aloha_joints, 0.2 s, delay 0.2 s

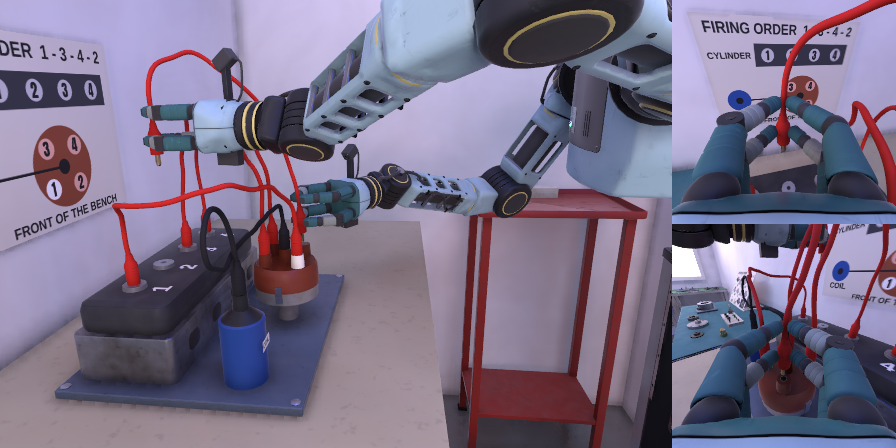R joints 24 14 -43 95 -101 22 -140, 533 113 187, 48 88 0, 88 -48 0, 4, tips 18 -8 132, 19 11 132, -19 14 131, -19 -13 130. L joints 113 54 -128 105 -14 -44 -149, 686 242 327, 100 -9 0, -9 -100 0, 3, tips 19 9 132, 19 -10 133, -19 -14 131, -19 12 131. Torso joints 711. Base. Camera 291 786 366, 26 -92 -28, -96 -26 -2
[1.974, 0.937, -2.226, 1.831, -0.251, -0.774, -2.604, 0.03, 0.019, 0.009, 0.132, 0.019, -0.010, 0.133, -0.019, -0.014, 0.131, -0.019, 0.012, 0.131, 0.426, 0.244, -0.751, 1.665, -1.761, 0.377, -2.446, 0.03, 0.018, -0.008, 0.132, 0.019, 0.011, 0.132, -0.019, 0.014, 0.131, -0.019, -0.013, 0.130, 0.711, 0.000, 0.000, 0.000]

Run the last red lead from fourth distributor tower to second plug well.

[1.974, 0.937, -2.227, 1.832, -0.251, -0.774, -2.604, 0.00, 0.019, -0.006, 0.126, 0.019, 0.010, 0.123, -0.019, 0.004, 0.124, -0.019, -0.002, 0.124, 0.420, 0.259, -0.755, 1.682, -1.772, 0.372, -2.465, 0.00, 0.018, 0.006, 0.125, 0.019, -0.009, 0.122, -0.019, -0.002, 0.124, -0.019, 0.002, 0.124, 0.711, 0.000, 0.000, 0.000]
